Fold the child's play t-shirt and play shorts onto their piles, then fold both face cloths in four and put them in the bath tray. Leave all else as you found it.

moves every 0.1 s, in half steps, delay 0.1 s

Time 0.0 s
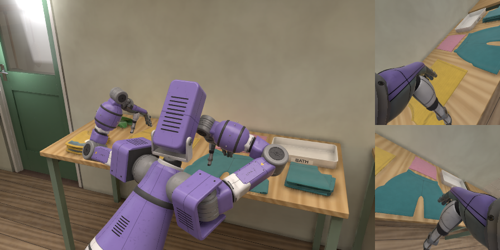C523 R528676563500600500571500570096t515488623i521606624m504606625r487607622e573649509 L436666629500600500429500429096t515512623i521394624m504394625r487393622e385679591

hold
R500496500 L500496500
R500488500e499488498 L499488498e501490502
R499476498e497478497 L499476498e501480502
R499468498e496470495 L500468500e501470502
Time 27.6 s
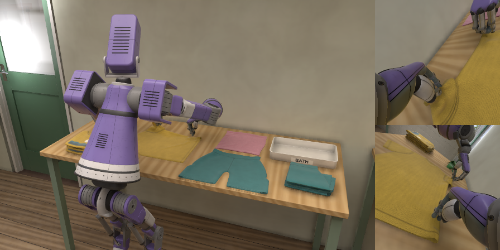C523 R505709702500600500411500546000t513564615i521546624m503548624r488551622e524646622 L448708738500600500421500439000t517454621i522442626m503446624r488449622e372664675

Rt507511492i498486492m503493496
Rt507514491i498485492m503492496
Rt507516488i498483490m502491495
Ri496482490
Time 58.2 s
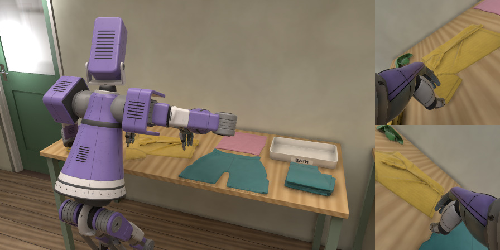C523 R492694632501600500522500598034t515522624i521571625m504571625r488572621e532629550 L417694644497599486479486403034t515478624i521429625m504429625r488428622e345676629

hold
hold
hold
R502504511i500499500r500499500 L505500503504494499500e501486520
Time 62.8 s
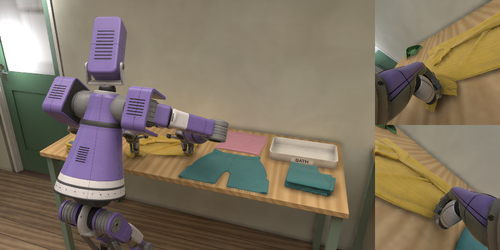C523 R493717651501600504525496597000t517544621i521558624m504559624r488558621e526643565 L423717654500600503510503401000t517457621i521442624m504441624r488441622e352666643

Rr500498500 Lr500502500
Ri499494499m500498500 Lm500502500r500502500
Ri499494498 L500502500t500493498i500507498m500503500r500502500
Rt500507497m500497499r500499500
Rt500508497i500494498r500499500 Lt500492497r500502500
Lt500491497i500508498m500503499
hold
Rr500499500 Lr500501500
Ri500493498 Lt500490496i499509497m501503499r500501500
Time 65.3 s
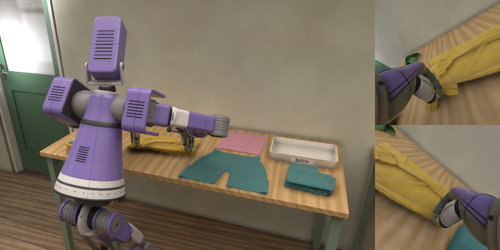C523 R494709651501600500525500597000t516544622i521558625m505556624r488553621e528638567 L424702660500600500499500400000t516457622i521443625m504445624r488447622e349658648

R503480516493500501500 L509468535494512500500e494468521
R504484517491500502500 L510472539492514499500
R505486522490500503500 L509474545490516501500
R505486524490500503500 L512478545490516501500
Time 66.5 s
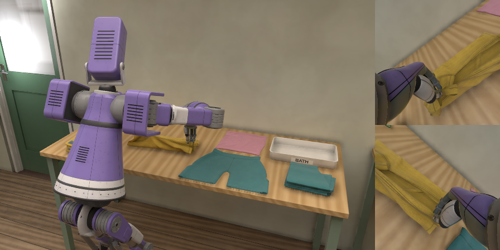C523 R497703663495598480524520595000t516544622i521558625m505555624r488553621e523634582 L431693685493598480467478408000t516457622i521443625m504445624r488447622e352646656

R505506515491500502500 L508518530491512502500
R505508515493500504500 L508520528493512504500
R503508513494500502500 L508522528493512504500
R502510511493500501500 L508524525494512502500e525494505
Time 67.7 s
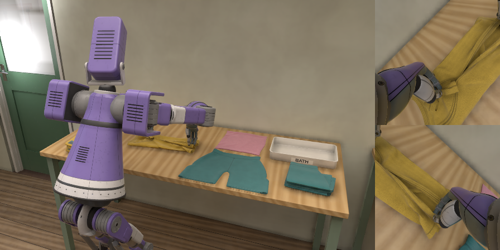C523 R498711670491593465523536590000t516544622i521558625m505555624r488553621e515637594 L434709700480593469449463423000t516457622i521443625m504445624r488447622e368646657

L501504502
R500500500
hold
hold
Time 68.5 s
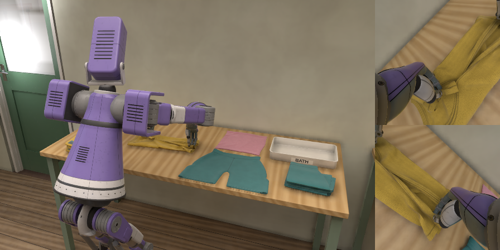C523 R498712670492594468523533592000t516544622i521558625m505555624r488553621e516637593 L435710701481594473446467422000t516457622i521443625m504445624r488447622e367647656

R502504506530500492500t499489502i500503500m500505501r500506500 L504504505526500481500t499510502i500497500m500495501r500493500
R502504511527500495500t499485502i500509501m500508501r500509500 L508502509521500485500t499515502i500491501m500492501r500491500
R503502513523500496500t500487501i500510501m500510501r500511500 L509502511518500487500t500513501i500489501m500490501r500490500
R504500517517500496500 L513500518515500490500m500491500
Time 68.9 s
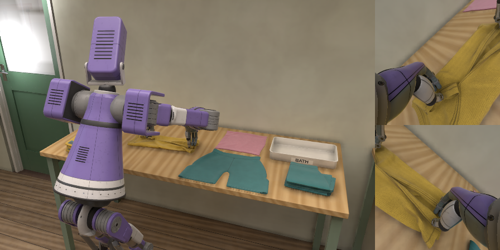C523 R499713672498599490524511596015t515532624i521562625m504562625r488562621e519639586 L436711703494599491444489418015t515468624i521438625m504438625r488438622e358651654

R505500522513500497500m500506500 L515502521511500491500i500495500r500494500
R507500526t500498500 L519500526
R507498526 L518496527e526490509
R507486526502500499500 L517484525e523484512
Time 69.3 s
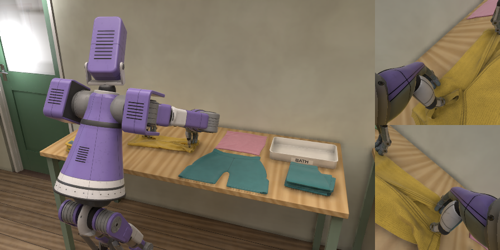C523 R500713677500600499525501597034t515522624i521571626m504571625r488572621e519641586 L440712708500600499443499418033t515477625i521429626m504429625r488428622e359653653

R507476523t500499500i500502500m500501500r500502500 L513476521t500502500i500498500m500498500r500498500e519484510
R505468515500498500500 L506468519
R502466506500496500500t500498500i500502500m500502500r500502500e507476502 L497462518502502499500
R503462500500494500500t500498500i500502500m500502500 L487460516500504500500t500502500i500498500m500498500r500498500
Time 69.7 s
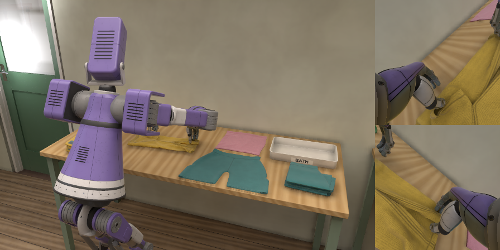C523 R501708682500600500524500597035t515522624i521573626m504572625r488573621e518639589 L442707713500600499443499418036t515479625i521428626m504427625r488427622e364649655

R504458499500492500500t500498500r500501500 L480458517501506502500r500499500
R505456496500488500500 L472458516500510500500m500499500
R503460492500486500500 L465464514500512500500
R504462486500484500500 L460466518500516500500
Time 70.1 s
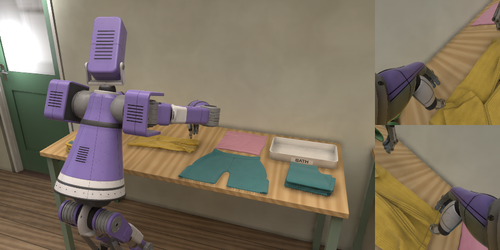C523 R502700682500600500518500598039t515520624i521574626m504574625r488574621e520634587 L438698716500600500439500421040t515480625i521426626m504426625r488425622e360645657

R503468479498482501500 L458472518500518500500
R503472473498482501500 L455478518500520500500
R502480469500484500500 L455484515500522500500
R504484470500484500500 L458490512500520500500
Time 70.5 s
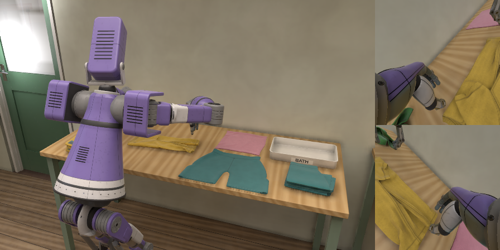C523 R503692677500600500505500600040t515520624i521575626m504574625r488575621e524630582 L429691720500600500429500430040t515480625i521426626m504426625r488425622e353641658

R500488476500486500500 L465494509499516498500
R501494486 L478498505499510498500
hold
R500502500498500501500
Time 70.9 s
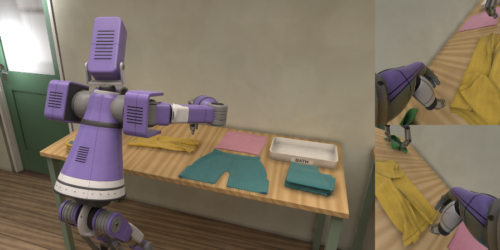C523 R503690672501600501495499600040t515520624i521575626m504574625r488575621e527629577 L422690722501600500421500439040t515480625i521426626m504426625r488425622e348640657

hold
R500500500
B501500500
B509499500
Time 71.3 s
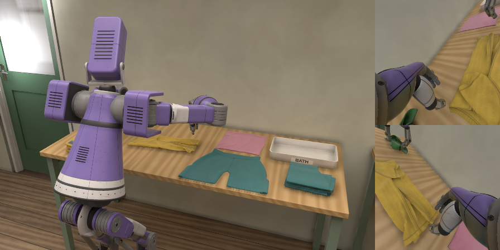C523 R503690672500600500495500600040t515520624i521575626m504574625r488575621e527629577 L422690722501600500421500439040t515480625i521426626m504426625r488425622e348640657

B524498500
B539497499
L505508509498500501500 B549496499
B552496499
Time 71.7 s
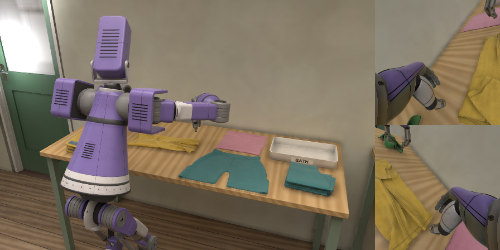C523 R509689683500600500496500600040t515520624i521575626m504574625r488575621e531629586 L427690733501600500421501439040t515480625i521426626m504426625r488425622e353640665

B548497500
B539497500
B525498500
B510499500
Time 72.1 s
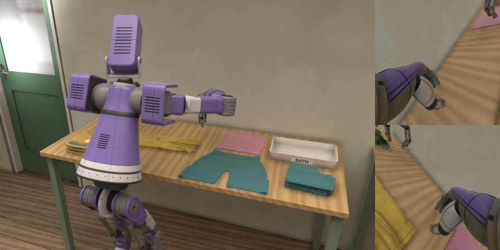C523 R518690701500600500496500600040t515520624i521575626m504574625r488575621e540629604 L437690751500600499421500439040t515480625i521426626m504426625r488425622e362640684

hold
hold
hold
hold
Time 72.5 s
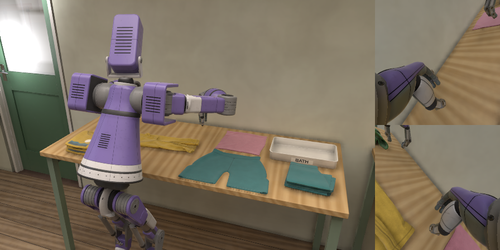C523 R518689701500600500496500600040t515520624i521575626m504574625r488575621e542629606 L437689751501600500421500439040t515480625i521426626m504426625r488425622e364640686

hold
hold
L502498496
R498500494500494500500 L512500490500506500500
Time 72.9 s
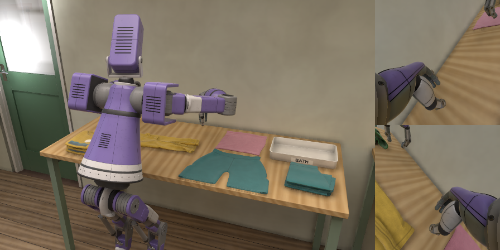C523 R518690701500600500496500600040t515520624i521575626m504574625r488575621e542629606 L437690751500600500421500439040t515480625i521426626m504426625r488425622e363640686

R495500491500488500500 L524500479500514500500
R495500488500484500500 L533498471500518500500
R494500487500482500500i500499500 L537498466500518500500
R493502482500480500500 L543502461500520500500
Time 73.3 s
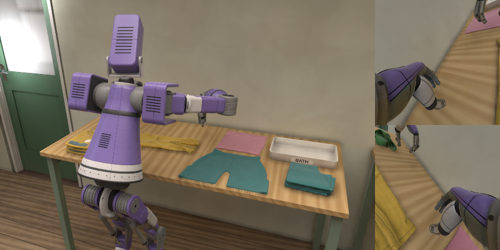C523 R517690699500600500486500599040t515520624i521575626m504574625r488575621e542628605 L443689746500600500415500448040t515480625i521426626m504426625r488425622e365641687

R491502481500478500500 L546502458500522500500i500501500
R491502481501476502500 L549502455500522500500
R490502479501476502500 L553502454500524500500
R488504476500474500500 L555504453500524500500
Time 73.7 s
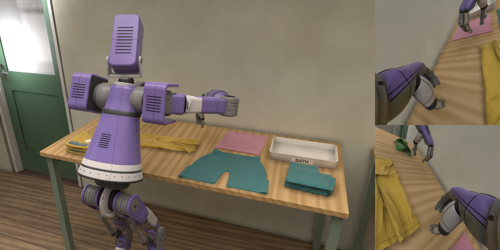C523 R516690695500600501469499595039t515520624i521574626m504574625r488575621e543628602 L453690737500600500407500462039t515480625i521426626m504426625r488425622e369642687

R486504475500472500500 L555504453500524500500t500499500m500501500
R486504475501472502500 L555506450498526501500e534500503
R486506472501472502500 L556504449500526500500
R484508469501470502500 L558502448500524500500
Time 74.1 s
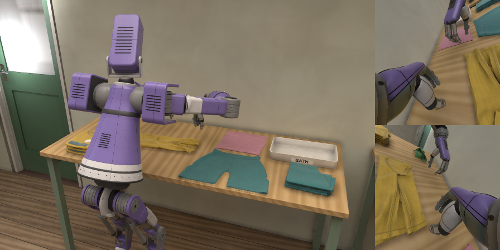C523 R513691689500600502450498587039t515520624i521574626m504574625r488575621e544629599 L465691726500600500402500481038t515480625i521427626m504426625r488425622e376643687

R481510466501470502500t500501500m500499500r500499500 L562502444500524500500
R483510468501470502500 L559504446500524500500
R483512468500470503500e502498490 L559508446500524500500
R483510468500470503500e502500493 L561510448500522500500
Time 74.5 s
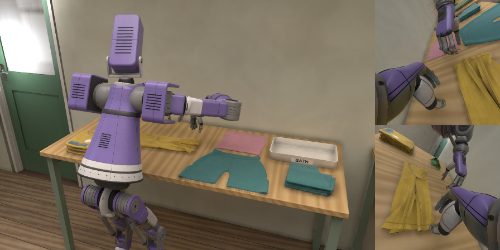C523 R508693682498600503431497572038t515520624i521574626m504573625r488574621e545631595 L479692714500600500400500500038t515480625i521427626m504427625r488425622e386644687

R481508466501470502500 L562510446500520500500
R479510463501468502500 L567514443498522501500
R477512461501468502500 L568518441500522503500
R475516458500468503500 L564524445501518502500e565498478
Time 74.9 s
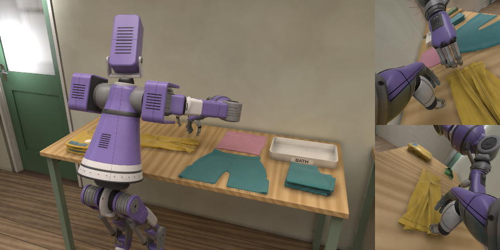C523 R504695674496600503416495554038t515520624i521574626m504573625r488574621e545632593 L493695702499600500401499517038t515480625i521427626m504427625r488425622e399646684

R473520460501468504500 L558526450501516502500
R478524466501474504500 L545526461501514502500
R484528472500480503500 L532530470500510500500
R490528482500488503500 L517528483
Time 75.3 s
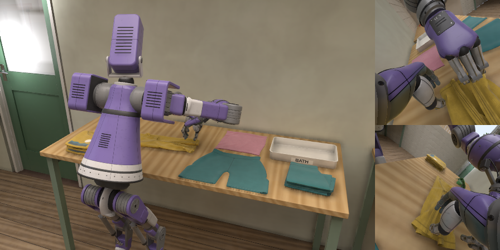C523 R499700666493600503406492535038t515520624i521574626m504573625r488574621e545634591 L505701692497600500404497528038t515480625i521427626m504427625r488425622e413646679

R493528492500494500500 L506530492500502500500
R496534498500496500500 L503534497e509506492
R500538500 L502532499e507500496
R500524500 L500520500e502498499
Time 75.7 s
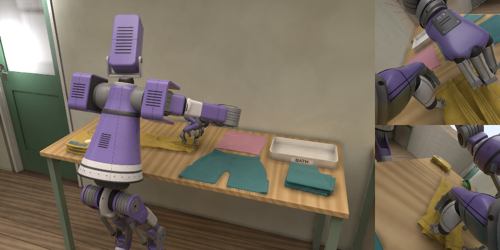C523 R497707664492600503405492530038t515520624i521574626m504573625r488574621e544637592 L506708690497600500405497530038t515480625i521427626m504427625r488425622e417648676

hold
R500500500
hold
R500502500t500498500i500502500m500502500r500502500 L500502500t500502500i500498500m500498500r500499500
R495510504 L496510501
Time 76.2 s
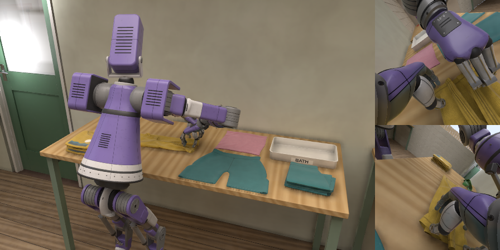C523 R498709664492600503405492530038t515520624i521574626m504573625r488574621e543639592 L506709690497600501405497530038t515480625i521427626m504427625r488425622e417648676

R490520506m500502500 L491520502
R492524507 L493524504
R498524504 L497524503
R501520502 L500520500e504500499
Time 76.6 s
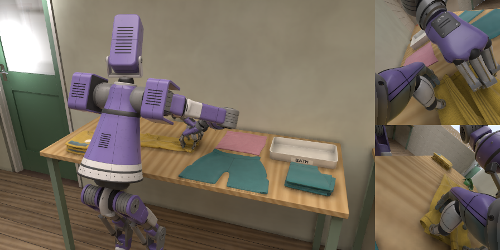C523 R496713665492600503405492530042t515519624i521575626m504575625r488576621e542641594 L505714691497600500405497530042t515481625i521425626m504425625r488425622e417649675

R501518502 L500516500e504496502
R500510500 L498508501e503498500
L498508501
hold
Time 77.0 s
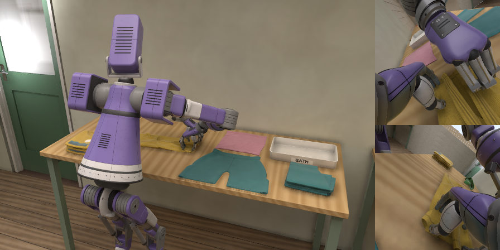C523 R496715665493600503405492530042t515519624i521576626m504575625r488576621e542642595 L505716691498600501405498530042t515482625i521425626m504425625r488425622e418649675

hold
Li500499500m500499501
Rt499499501
Rt499502501i500497500m500497500r500498500 Lt500498500i500502500m500502501r500502500
R500508500t500505499i500496499m500498499r500494500 L497506503t500493499i500504500m500501500r500506500
R497508500t500513498i500492499m500496499r500493500 L494508502t501486498i500507499m500503499
R494508500t501518496i500489498m500495499 L493508504t501481496i500511498m500505499r500505500
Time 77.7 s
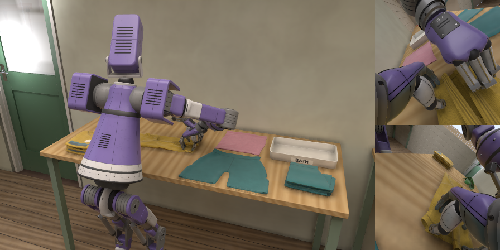C523 R496715665493600503405493530039t515520624i521573626m504573625r488573621e542642595 L505716690498600500405498530039t515480624i521426625m504426625r488427622e418649675

R493508501r500497500 L493506504t501484496r500503500e494496505
R494506500t501511498i500493499m500495500r500497500 L491506502t501489497i500508498m500504499r500503500e494494505
R496504501t501506499i500495499m500496500r500496500 Lt500493499i500506499m500504500r500504500
R494504502t500505499i500495499m500496499r500495500 L493504501
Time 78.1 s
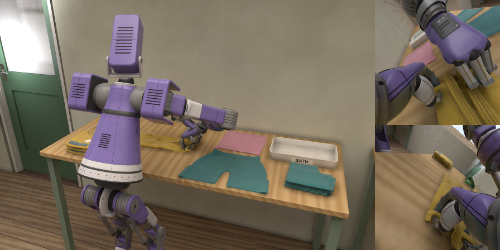C523 R495716666493600503405492530014t516537621i521564624m504568624r488568621e541643595 L504716691498600501405498530014t516462621i521436624m504431624r488432622e416649676

R493504501t500505499i500495499m500495499r500495500 Lt500496499i500504500m500504500r500504500
R494502500i500495499 L494504502t501495499i500505500m500504500r500504500
R496502501t501505499m500497500r500497500 L494506502
R496502501t501505499i500496499m500497500 L491504502t500495499i499505499m500503500r500503500
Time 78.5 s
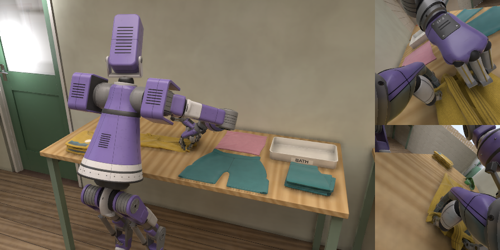C523 R494716666492600503405492530006t516540621i521559623m504563623r488562621e541643596 L503716691498600501405498530007t516459621i521440624m504435624r488437622e415649676

R494502500i499496499r500498500 L491504502t500494498i499506498m500504499r500503500
R494504500t501506498i499495499m500497500r500498500 L493506504r500503500
R496504501t501507498r500498500
Ri500495499m500497500r500498500 Lt501494498m500503500
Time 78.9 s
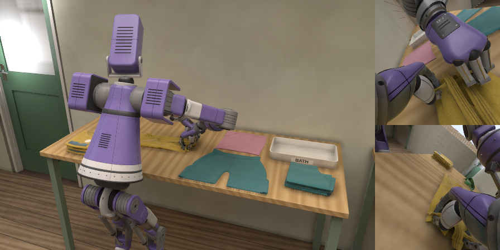C523 R493716666492600503405492530005t516540621i520559624m504561624r488559621e541643596 L502716691498600500405498530004t516458621i520441624m504438624r488441622e414649677

Rt501508498i500494499r500498500
R499504498m500497499 Li500506499r500501500
Rt501509497i500494498m500497499r500498500 Lt501493498
Ri500493498m500496499r500498500 Li500507498m500503499r500501500
Rt501510497 Li500507498r500502500
L496506501t501492497m500504499
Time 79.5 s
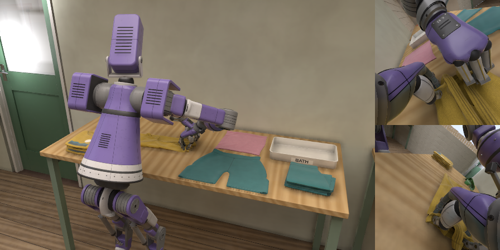C523 R493716666492600503405492530003t515540622i521557624m504559624r488556622e541643596 L502716692498600500405498530003t516458622i521441624m504439624r488442622e414649677

Rm501496499r500498500
Ri499493498
Rt501511496 Li500508497
Ri500492497
R499504498i500492497m500496499r500499500 L497504500
R497496500499500498500 L496496501i499507498
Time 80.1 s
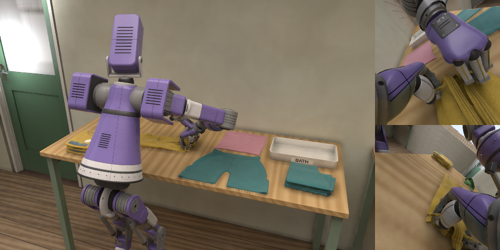C523 R493716666492600503405492530003t515540622i521557625m504558625r487555622e541643596 L502716692498600500405498530002t516458622i521442624m504440624r488444622e414649677

R494486500497500497500e505484506 L493486504
R493478501499500496500t501512496m500496498 L491478505
R491472502499500496500r500499500 L491474502500500497500i500508497r500501500
R490472501498500494500 L491472502t501491497m500503499
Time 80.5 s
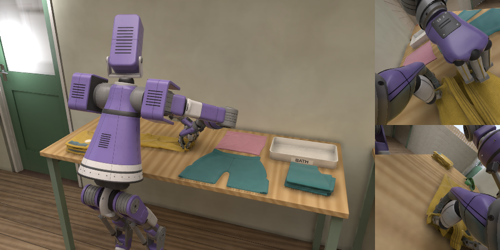C523 R492713666494600502405494530002t516540623i521557625m504558625r487554622e542640597 L500713692497600500405497530002t516458622i521442625m504441624r488444622e412648679

R490472503i500492497 L491472505
R488472505499500496500 L488472505499500498500
R485470505499500496500 L487472503
R483468504497500497500 L484468503499500498500r500501500
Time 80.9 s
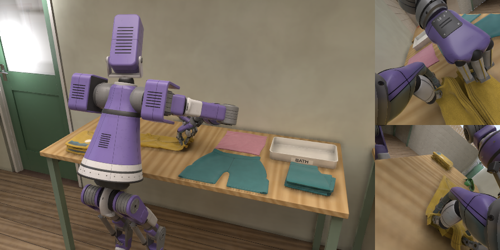C523 R490707667498600501405498530002t516540623i521557625m504558625r487554622e542637598 L498707693499600501405499530001t516458622i521442625m504441624r488445622e407646682

R484466506497500497500 L483466504499500498500
R481466509499500496500 L480466507499500498500
R478464508499500496500 L476468505497500497500
R477466507 L471466506
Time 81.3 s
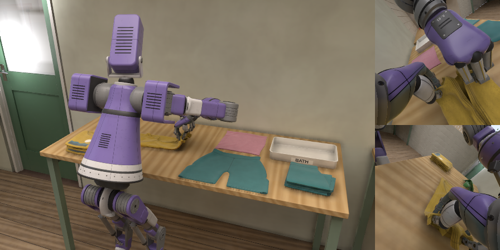C523 R486699668501600500405501530002t516540623i522557625m504558625r487554622e542635601 L494699694500600500405500530001t516458622i521442625m504441624r488445622e401643685

R472464508499500498500 L470464508499500496500e463480516
R469466510497500497500 L469464510e462480514
R467468510499500496500 L465464512497500497500
R462472511499500496500e492482531 L464468513497500497500
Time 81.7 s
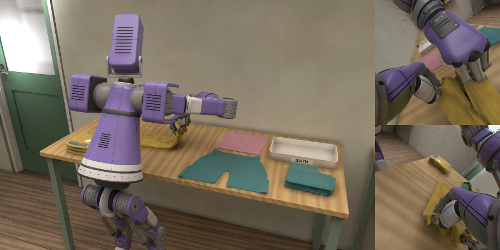C523 R480692670504600499405504530002t516540623i522557625m504558625r487554622e541632605 L488692695503600499405503530001t516458622i521442625m504441624r488445622e393640688

R462474511499500496500 L464472513499500496500
R459476511499500496500 L461478513498502494500
R458480512498500494500 L459482514498502494500
R453480516498500494500 L455482515496500493500
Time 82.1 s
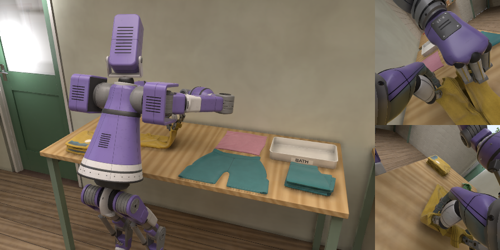C523 R472686672507600498405507530002t516540623i522557625m504558625r487554622e539629612 L480685698507600498405507530001t516458622i521442625m504441624r488445622e384638689

R449482517498500491500 L453484516496500493500
R449484517498500491500 L451486516496500493500
R449484517498500491500 L448486519497500490500
R451490516498500491500e464482550 L449492517497500490500e448500492
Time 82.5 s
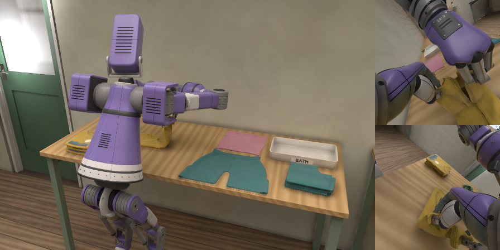C523 R461682676513599496406514530002t516540623i522557625m504558625r487554622e533626623 L470682702513599496405513530001t516458622i521442625m504441624r488445622e373639688

R449494515498500491500 L451496516496500493500
R452498515498500491500 L452498515496500493500
R452502515498500491500 L451502516498500491500
R451508516498500494500 L451510516499500493500
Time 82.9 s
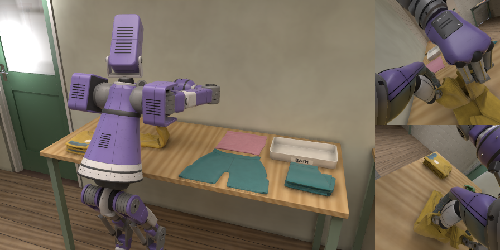C523 R451680679520598494407521530002t516540623i522557625m504558625r487554622e524623634 L459680705520598494407521529001t516458622i521442625m504441624r488445622e362640686

R452514515498500494500 L454516514498500494500
R454520514499500493500 L455520515496500493500
R458522512499500493500 L456524514496500493500
R458524512498500494500e454502529 L458528512498500494500
